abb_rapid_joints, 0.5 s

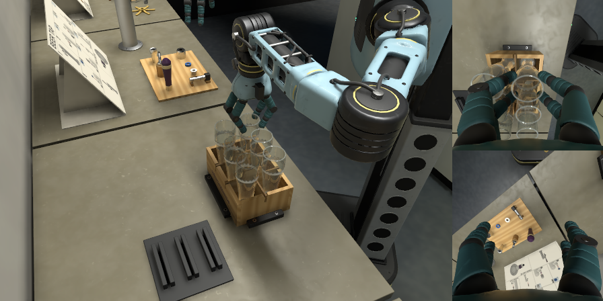R joints 104 11 -88 58 99 -101 -42, 558 -55 1083, 0 0 -100, 0 100 0, 112, tips 19 -66 131, 19 66 131, -19 66 131, -19 -66 131. L joints 73 79 -71 133 89 -94 88, 355 272 961, 0 -1 -100, -83 -56 1, 32, tips 19 23 131, 19 -25 131, -19 -24 131, -19 24 131. Torso joints 688. Camera 265 959 1486, 16 -73 -67, -98 -21 0
T_ROB_R: MoveAbsJ [103.6,10.6,-87.6,57.8,98.7,-101.2,-41.7], vmax, fine, tool0;
T_ROB_R: g_MoveTo 111.7;
T_ROB_R: Set_thumb [18.6,-65.9,131.1];
T_ROB_R: Set_index [18.6,65.7,131.2];
T_ROB_R: Set_middle [-18.6,65.7,131.2];
T_ROB_R: Set_ring [-18.6,-65.7,131.2];
T_ROB_L: MoveAbsJ [73.4,78.8,-71.4,132.8,89.5,-93.5,87.7], vmax, fine, tool0;
T_ROB_L: g_MoveTo 31.7;
T_ROB_L: Set_thumb [19.0,23.3,130.6];
T_ROB_L: Set_index [18.6,-24.6,131.0];
T_ROB_L: Set_middle [-18.6,-24.1,130.6];
T_ROB_L: Set_ring [-18.6,23.7,130.6];
Set_torso [688.1];

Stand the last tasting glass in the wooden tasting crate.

T_ROB_R: MoveAbsJ [103.6,10.4,-87.7,57.4,98.7,-101.2,-41.9], vmax, fine, tool0;
T_ROB_L: MoveAbsJ [72.6,79.0,-71.8,132.9,88.5,-92.5,87.5], vmax, fine, tool0;
T_ROB_L: g_MoveTo 18.1;
T_ROB_L: Set_thumb [19.0,22.3,130.5];
T_ROB_L: Set_index [18.6,-25.5,130.9];
T_ROB_L: Set_middle [-18.6,-24.9,130.5];
T_ROB_L: Set_ring [-18.6,22.7,130.6];
